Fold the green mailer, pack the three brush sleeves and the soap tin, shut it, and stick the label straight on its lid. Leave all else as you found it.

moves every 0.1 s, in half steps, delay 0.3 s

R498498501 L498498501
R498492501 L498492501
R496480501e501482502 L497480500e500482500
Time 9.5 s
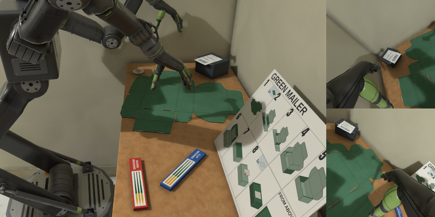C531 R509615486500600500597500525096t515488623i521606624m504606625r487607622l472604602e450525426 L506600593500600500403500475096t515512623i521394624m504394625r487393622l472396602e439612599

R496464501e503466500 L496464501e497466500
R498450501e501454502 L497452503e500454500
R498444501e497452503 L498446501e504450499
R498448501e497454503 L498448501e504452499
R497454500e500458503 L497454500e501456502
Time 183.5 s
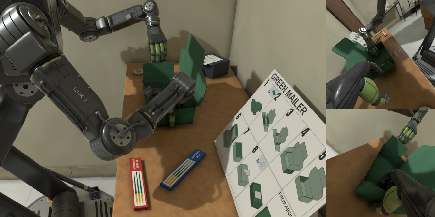C531 R509647484500600504484496599050t515509624i521571624m504576625r488572622l473573609e474607398 L490624565502599489476511596063t515490624i521413626m504412625r488414622l473412609e417599585

L510494458493500498500
L511500453487500497500
L512504441482500497500
L515508433485500497500
L514514432490500498500
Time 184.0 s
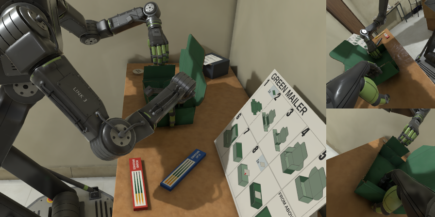C531 R509647484500600504484496599050t515509624i521571624m504576625r488572622l473573609e474607398 L493623555504599486476514596062t515492624i521415626m504415625r488414622l473412609e419602582

L513520440493500498500i500499500
L510526456496500498500
L507528471496500498500
L503530482496500498500
L501530492497500500500
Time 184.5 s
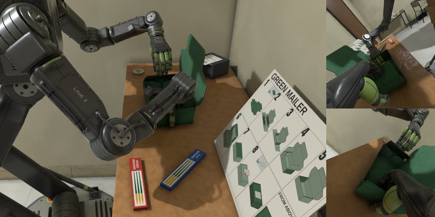C531 R509647484500600504484496599050t515509624i521571624m504577625r488572622l473573609e474607398 L497626537506596474477526594062t515492624i521415626m504415625r488414622l473412609e421608575

L500528497497500500500m500498501
L498528501496500498500
L497526505496500498500
L498518507497500500500
hold
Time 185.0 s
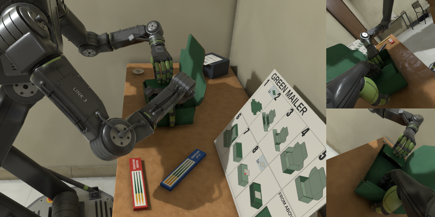C531 R509647484500600504484496599050t515509624i521571624m504577625r488572622l473573609e474607398 L498633533507596471477530593062t515492624i521414626m504415625r488414622l473412609e420611571

Li500501500
L500502500
Lm500501500
L503504497504500502500t500495500i500499500m500500499r500505500l500505500
L511510491511500504500
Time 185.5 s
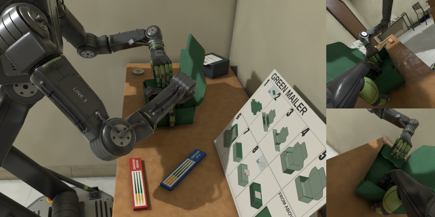C531 R509647484500600504484496599050t515509624i521571624m504577625r488572622l473573609e474607398 L497637533508594468477533592063t515492624i521414625m504413626r488414622l473412609e419612570

L512512490519500505500r500505500l500504500
L508510494525498505500t500496500m500500501r500499500l500504500
L502510496525498505500t500496500l500504500
L502510496523500507500t500496500l500504500
L500508497518500506500t500496500l500504500
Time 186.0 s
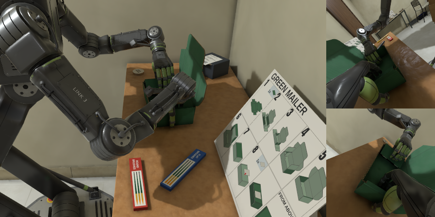C531 R509647484500600504484496599050t515509624i521571624m504577625r488572622l473573609e474607398 L499639532506597476477525594059t515488624i521413625m504414625r488418622l473417609e421612570

L500506500t500497500l500504500
L498508501503500500500t500497500l500504500
L498510501t500497500l500504500
L498510501t500497500l500499500
L498510501t500497500
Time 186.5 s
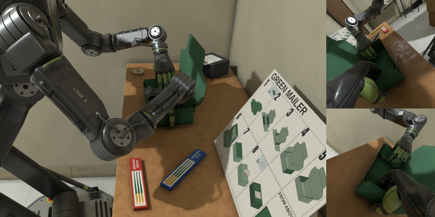C531 R509647484500600504484496599050t515509624i521571624m504577625r488572622l473573609e474607399 L499642532502600493475507597054t515482624i521413625m504413626r488416622l473423609e424610570

L500510503t500497500
L500508503t500497500
L500506503t500497500
L498506504t499497500l500499500
Lt499497500
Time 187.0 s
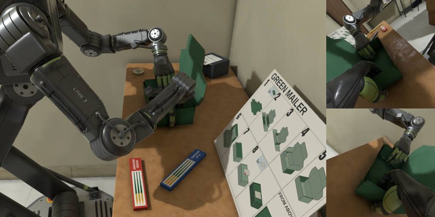C531 R509647484500600504484496599050t515509624i521571624m504577625r488572622l473573609e474607399 L499644532502600493476507597050t515478625i521413625m504413626r488416622l473423609e424611570

Lt500497500
Lt500497500
Lt500497500
Lt500497500r500501500
Lt500497500r500501500
L498504501t500497500r500501500
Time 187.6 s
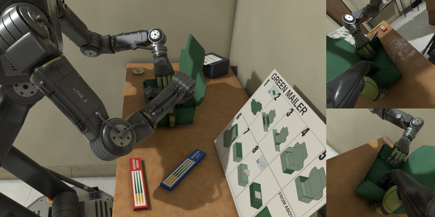C531 R509647484500600504484496599050t515509624i521571624m504577625r488572622l473573609e474607399 L499645532502600493476507597045t515473625i521413625m504413626r488415622l473421609e423611570

Lt500497500r500501500
Lr500501500
Lt500498500r500501500
Lt500497500
hold
Lt500497500r500501500
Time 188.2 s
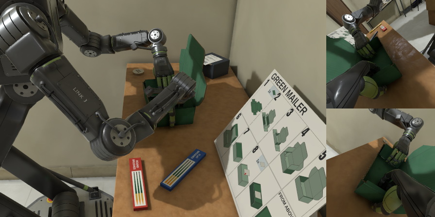C531 R509647484500600504484496599050t515509624i521571624m504577625r488572622l473573609e474607399 L499645532502600493476507597039t515467625i521413625m504413626r488415622l473421609e423611570

Lt500501500i500501500l500496500
Lt501488495i500508500m500504499r500502500
Lt503475489i500515499m500508499r500504500
Lt504468484i499519498m500511498r500506500l499500500
L502498499t504471485r500506500l500501500
L502496496t504473486i499517497m500510498r500506499l500502500
Lt504475487i500516497r500507499
Lt503476488l500502500
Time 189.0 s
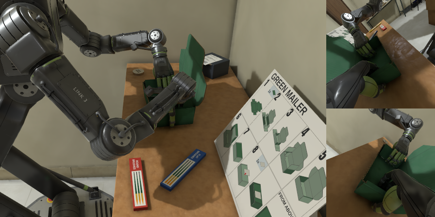C531 R509647484500600504484496599050t515509624i521571624m504576624r488572622l473573609e474607398 L499646533501600494475506597026t515459622i521419625m504418625r487417622l472418609e423611570

Li500514498r500506500l500502500
Lt503474487i499514498m500506499
Lr501505500l500502500
Lr501505499l500502500
Lr500504499l500501500
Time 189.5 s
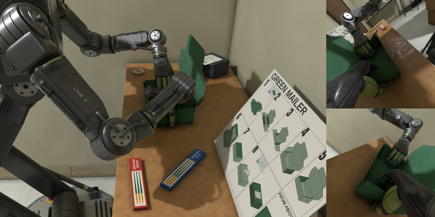C531 R509647484500600504484496599050t515509624i521571624m504576624r488572622l473573609e474607398 L498646534501600494475506597020t515458622i521424625m504422624r487422621l473420609e423611570

Lr500503499
Ll500499500
hold
L502494493t504475488
L502494496
L500494497r500504500l500501500
L500494497
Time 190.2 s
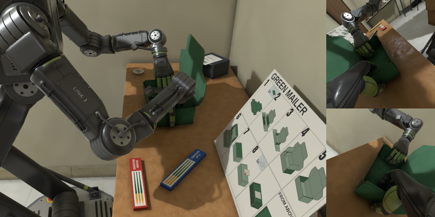C531 R509647484500600504484496599050t515509624i521571624m504576624r488572622l473573609e474607398 L498646534501600494475506597018t515457622i520425625m504423625r488423621l473421609e423611570

L500494497t503475488i500515497m500507499r500506499l500502500
L500494497t503476488
L500494497i500516496m501508498r501507499l500502500
hold
Ll500502500
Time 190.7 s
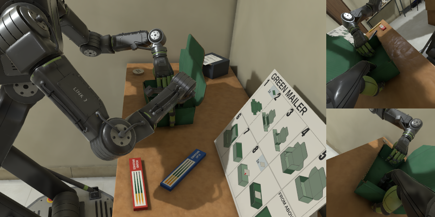C531 R509647484500600504484496599050t515509624i521571624m504576624r488572622l473573609e474607398 L498646535501600494476506597015t516454621i520425625m504423625r487423622l473422609e423611571

Lm500507498r500506499
Ll500502500
Lt503477489r500506498
L500492497r500507498
L502492499
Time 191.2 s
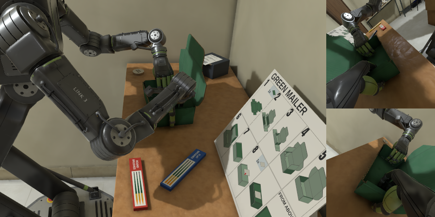C531 R509647484500600504484496599050t515509624i521571624m504576624r488572622l473573609e474607398 L498647535501600494475506597012t516453621i521426625m504425625r488425622l473425609e423610571

hold
hold
hold
hold
Lt503478488
hold
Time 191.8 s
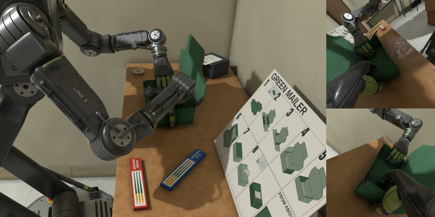C531 R509647484500600504484496599050t515509624i521571624m504576624r488572622l473573609e474607398 L498646535501600494476506597012t516453622i521427625m504426625r487426621l473425609e423610571

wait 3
Lt502479489
hold
Lt502477488i500515496m500507498l500502500
hold
hold
Lt502478489
hold
hold
L500498497t502482492i499512498m500505499r501505499
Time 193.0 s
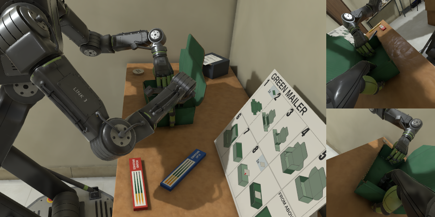C531 R509647484500600504484496599050t515509624i521571624m504576624r488572622l473573609e474607398 L498646535501600494476506597011t515453622i521428625m504426624r487426621l473426609e423610571

Lt501485493i500510498m500504499
Lt501486494i500508498m500503499
Lt501487495i500507499m500502500r500504499l500499500
Lt501488495i500506498
Li500506499m500501500r500503499
R496518495 Lt501488495i500505499l500501500
R497494493 Lt501489495
R497464490
R497420493 Lt501488496i499507499m500504499
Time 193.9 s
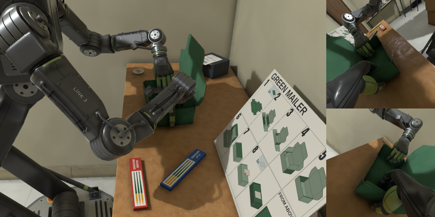C531 R509647484500600504484496599050t515509624i521571624m504576624r488572622l473573609e474607398 L498646535502600494476507597012t515454623i522428625m504426625r488427621l473426609e423610571

R493390495t500499500i500507500m500506500r500512500l500510500
R484382500500502500500 Lm500503499
R477390506502508499500t501498500
R471422524506528498500l500504500 Li500508498m500503499
R468456539513552497500 Lt500490496
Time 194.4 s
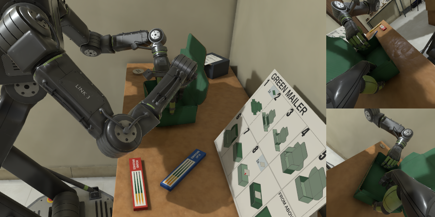C531 R509630483500600504484496599053t515512624i521579625m504580625r487578622l472579609e477603396 L499646535502600493476507597011t516453623i521427625m504426625r488427621l473427609e422610571

R467478548515562496500e473538517
R468484546516564495500e468546534
R469486548516564495500t499500500e466550551
R469486548517564496500
R473486543515556496500
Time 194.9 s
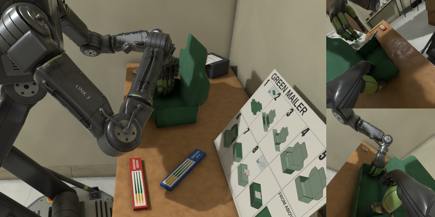C531 R501614492506599511523488597057t516510624i521582625m504583625r488584622l472585609e477604398 L498646535501600494475507597011t516453623i521427625m504426625r488427621l473427609e422610571

R477488532510544497500
R485494517506524498500
R495498504502508499500
hold
R500498497
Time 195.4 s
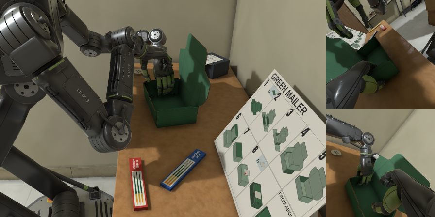C531 R495611503517597519565475571057t515510624i521582625m504583625r488584622l472585609e468615414 L498646535501600493475507597011t516453623i521427625m504426625r488427621l473427609e422611571

hold
hold
Rt505503501i501504500
Rt531519499i502519498m500510501r500504500l500501500
Rt551542486i503538489m500537499r499515500l497507498
Rt549563468i504546480m500557487r497536494l493519492
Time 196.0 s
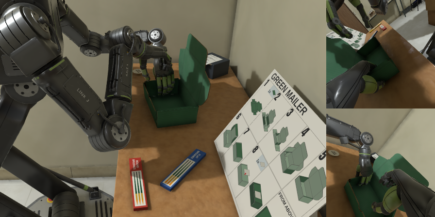C531 R495611503517597519566475571057t515510624i521583625m504583625r488584622l472585609e468616416 L498646535501600493475507597011t516453623i521427625m504426625r488427621l473427609e422611571

Rt519570455i504535480m500552481r496551480l490527485
Rt490557461i502519486m500529483r496543477l491526483
Rt483532477i501509492m500511491l494519483
Rt492509493i499501500m500501498
Rt497493506i494479516m500478514r500493506l499502497
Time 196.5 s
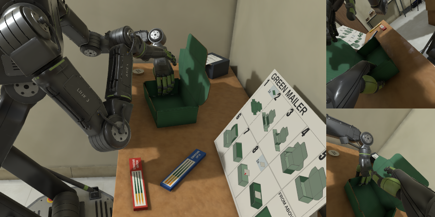C531 R495611503517597519566475571041t573583588i526634606m504643612r484629611l464608599e468616416 L498646535501600493475507597011t516453623i521427625m504426625r488427621l473427609e422611571

Rt494478513i491445527m500431515r502456521l502480512
Rt483465513i492422520m501404482r505412505l510440510
Rt471457503i498430505m502423454r507411466l516423482
Rt470462494i501460497m502465455r506444450l513443459
Rt479475494i501484496m501493478l509478465
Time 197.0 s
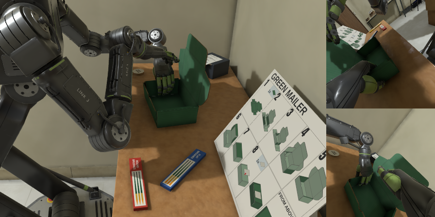C531 R495611503517597518566475571000t555589585i518603624m504600626r484616616l462609598e468616416 L498646535501600493475507597011t516453623i521427625m504426625r488427621l473427609e422611571

Rt491489497i500497499m500499493r500497489l504497485
Rt496498498i499500500r500500494l501500494
R493502511502506499500t498499498i500499500
R487510531502516499500i500499500
R480520555500528497500l500500499
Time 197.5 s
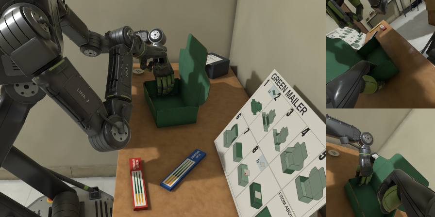C531 R495611503517597519566475571000t523546582i517548624m506544576r490540571l478538564e468616416 L498646535501600493475507597011t516453623i521427625m504426625r488427621l473427609e422611571

R477526573502536496500
R472530580503540495500e462508593
R471534578503540495500e484490585
R477540560503530495500e510478556
R491548530502516496500e527480517
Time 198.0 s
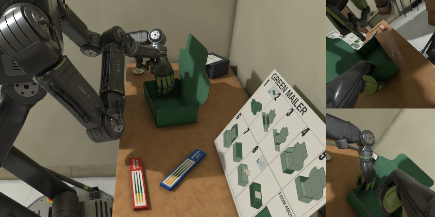C531 R491616517523596515580472554000t521545580i517548625m506544575r490541566l478539560e462619430 L498646535501600493475507597010t516452623i521427625m504426625r488427621l473427609e422611571

R498546507e528486493
R499534498e520492489
R499522498e512494493
R499518498e511494494
R497518497e508496494 Lt499490496m501503499
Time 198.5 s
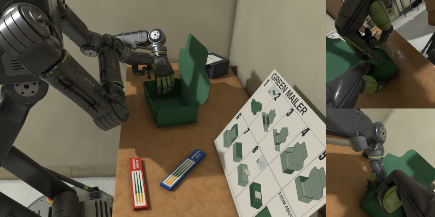C531 R488628528529595512587469537000t521545580i517548625m506544575r490541566l478539560e464615441 L498646535501600493475507597010t516452623i521427625m504427625r488427620l473427609e423611571

R499524496e502502493
R499530496e497506493 Lr500502500
R500536497 Li500505499m500501500r500500501
R501536494 L502498496t501491496
R501534494 Li500505499r500500501
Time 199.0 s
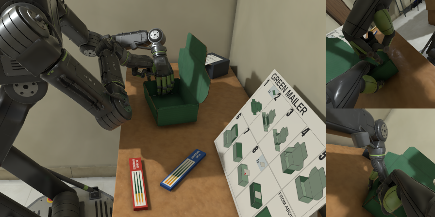C531 R488630528530594513587467537000t521545580i517548625m506544575r490541566l478539560e467614440 L498646535502600494475506597006t514451623i521431624m505429624r488429620l473427609e422611571

Lt502490496r500501500
hold
Lr500502500
hold
hold
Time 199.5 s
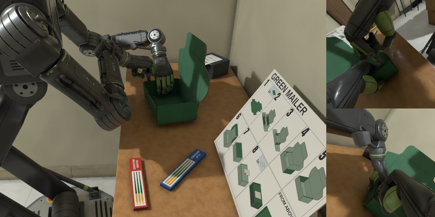C531 R487630528531594514587466537000t521545580i517548625m506544575r490541566l478539560e467614439 L498646535502600494475507597006t514451623i521431624m505430624r488430621l473427609e422611571

Lt502493497i500503499
Lt502494498i500502500
Lt502495498i500501500m500499500
Ri500499500
Li500501500
Lt501495499i499500500
R504534492i500498499 Li500499500
R506536485 Lt502496499
R509538482494498505500 Lt501494498
R505540493i500499500
R500540503i500501500
R501542494i500499500
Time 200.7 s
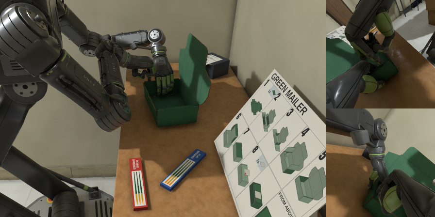C531 R488630527531594515586466537000t521545580i517548624m506544575r490541566l478539560e467614439 L498646535502600494475507597008t515452624i521429625m505429624r488431621l473427609e422611571

R506540482
R504540489i500499500 Lm500499501
R500540503
R502540496
R506540482 L503500497
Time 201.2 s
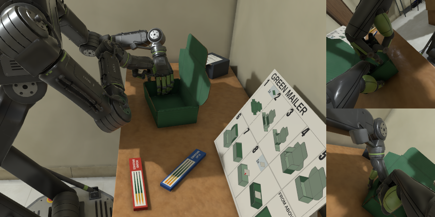C531 R488631527530594515586466538000t521545580i517547624m506544575r490541566l478539560e467614438 L498646535502600493475507597007t514452623i521429625m505429624r488430622l473427609e423611571

R504540489
R501540502
R503540495i500501500
R506540482
R506540485
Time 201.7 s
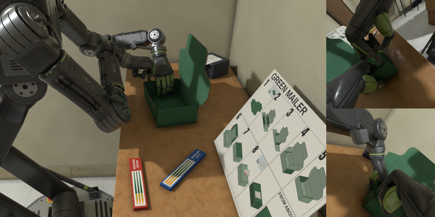C531 R488631527531594515586466538000t521544580i517547624m506544575r490541566l478539560e467615438 L498646535502600494475507597008t514452624i521429624m505428625r488431621l473427609e423611571

R502538496i500502501e499500496
hold
hold
hold
R503540495 Lt501497499
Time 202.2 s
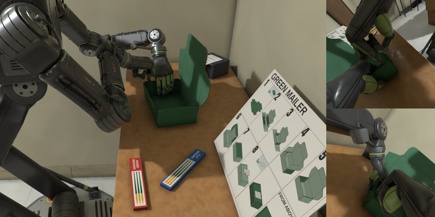C531 R488631528530594515586466538000t521544580i517547624m506544575r490541566l478539560e467614438 L498646535502600494475507597008t514452624i521429624m505428625r488431621l473427609e423610571

Lt501508501m499501500r499500500
Ri499502500 Lt502515501i500501501m499502500r500499500
Lt501518500
Lt500518500
Ri499503501
hold
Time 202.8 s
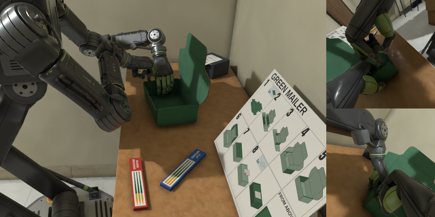C531 R488631528530594515586466538000t521544580i517548624m506544575r490541566l478539560e467614438 L498646535502600493475507597012t515456624i521429625m504428625r487431621l473427609e423610571

hold
Ri499504501
hold
Ri499504501
hold
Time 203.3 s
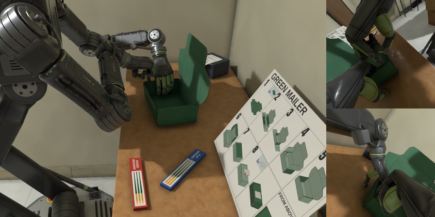C531 R488631528530594515586466538000t521544580i517547624m506544575r490541566l478539560e467614438 L498646534502600493475507597031t515476624i521430625m504430625r488430621l473427609e423610571

hold
Ri499505501
Ri499506501
L504502502
Ri499507502
hold
Ri498508502
Ri498508502
R505534493494500505500i498509502
R505510493
R508482491i498509502 L504496499
R516452472 L503468500
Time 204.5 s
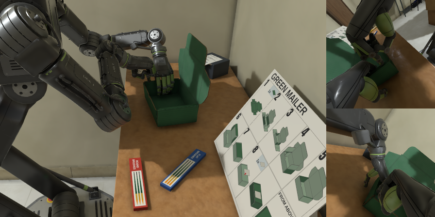C531 R488631528530594515586466538000t521544580i517548625m506544575r490541566l478539560e467614438 L498646535502600493475507597031t515476624i521430625m504430625r488430621l473427609e423610571

R520434445498498501500i500500499e532484469 L499436498
R529448412i501496499e536488430 L494414499500496500500
R538470392500496500500i501496499e526492399 L489408506501488502500
R543488385500498500500e515492382 L482430525504466502500
R545498384500502500500e506486377 L473456543504444502500
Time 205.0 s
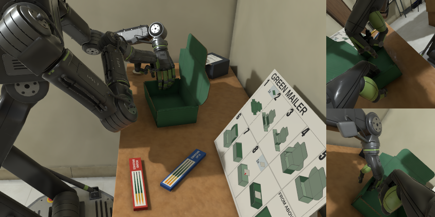C531 R492621519528595513587469539000t521544580i517550625m506544575r490541566l478539560e471612435 L499637535502600493475507597031t515476624i521430626m504430625r488430621l473427609e424609572

R540504385500506500500e496482377 L465472552504434505500
R536508389500508500500e485478380 L465474552504434505500
R528518408500508500500e479480401 L470478542505442503500
R519524435 L478482533505454503500
R511518466 L487490519503474503500
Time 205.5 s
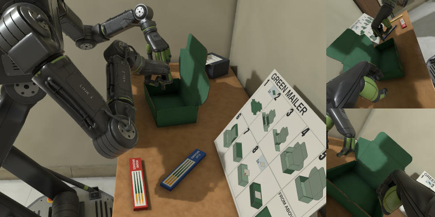C531 R502620491528595513587469539000t521544580i517548625m506544575r490541566l478539560e474609403 L493623544502600497442503581031t515476624i521430626m504430625r488430621l473427609e414606580

R504506489499502498500 L495496507
L498500501500500500500
L499498498
hold
hold
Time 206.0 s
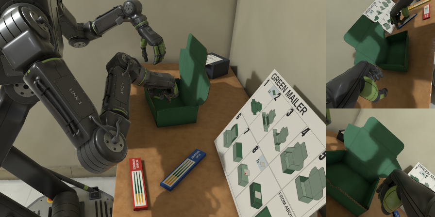C531 R507624476529595511588469535000t521544580i517548625m506544575r490541566l478539560e470606387 L489620552500600500417500556031t515476624i521430626m504430625r488430621l473427609e406605583

L497498497
L495496497
L495496497
hold
hold
R500512500
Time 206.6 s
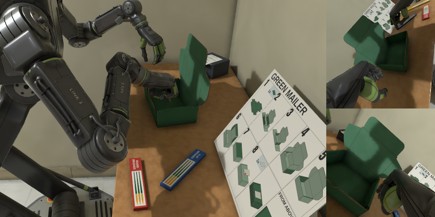C531 R507624476529595511588469535000t521544580i517548625m506544575r490541566l478539560e470606387 L488619551500600500418500557031t515476624i521430626m504430625r488430621l473427609e406605583

R500526503500502500500
R498528501
R497524500
R499522498
R499520498
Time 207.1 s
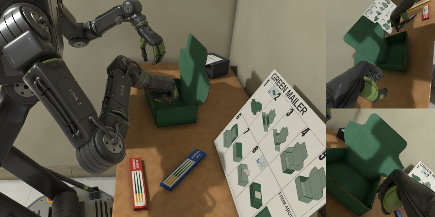C531 R507628477529595511589469534000t521544580i517548625m506544575r490541566l478539560e468607387 L488619551500600500418500557031t515476624i521430626m504430625r488430621l473427609e405605583

R497524497
R497530497
R500534497
R500536497
R499536496i499501500
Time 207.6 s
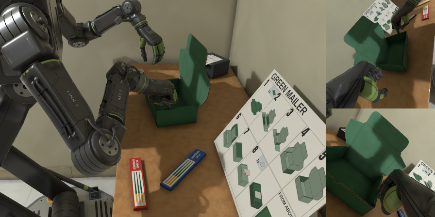C531 R507630477531594512588467534000t521544580i517548625m506544575r490541566l478539560e466608387 L488619551500600500418500557031t515476624i521430626m504430625r488430621l473427609e406605583

hold
R502536496i499501500
Ri500501500
Ri500501500
hold
